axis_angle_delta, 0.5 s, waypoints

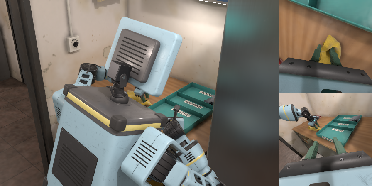R 406 31 185, 64 72 -27, 74 -67 0, 50. L 628 438 33, 38 8 -92, -90 -20 -39, 29. Base. Camera -509 -783 969, 59 66 -47, 75 -66 0

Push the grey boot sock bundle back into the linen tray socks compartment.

right position: 0.0 0.0 0.0
left position: -1.2 0.6 5.7; rotation: -0.29 -0.15 0.95 3.7; gripper: 3.8
base: 0.0 0.0 0.0
